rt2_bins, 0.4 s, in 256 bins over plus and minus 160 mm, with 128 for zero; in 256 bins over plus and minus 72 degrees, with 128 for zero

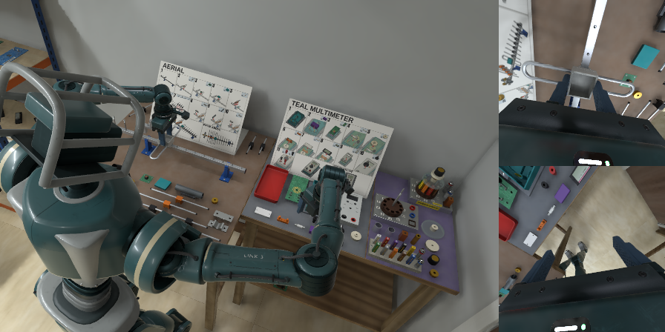R 459 -440 182, 0 0 -100, -39 -92 0, 110. L 548 232 103, 1 0 -100, -98 -20 -1, 43. Base. Camera -242 -517 1056, 64 30 -71, 52 -85 11

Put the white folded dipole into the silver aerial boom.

0 128 128 128 128 128 128 0 128 128 122 128 128 128 181 128 128 128
